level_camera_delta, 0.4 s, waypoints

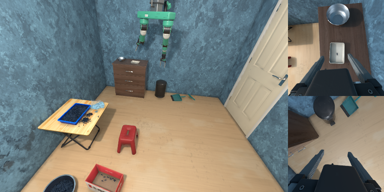R 371 734 2122, 0 100 1, 74 1 -67, 80. L -126 543 2456, -34 94 4, 11 0 99, 80. Base. Camera 1587, 3 55 84, 100 -5 0

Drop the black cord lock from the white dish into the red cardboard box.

R500597500500500500500 L500600500500500500500 B500500500
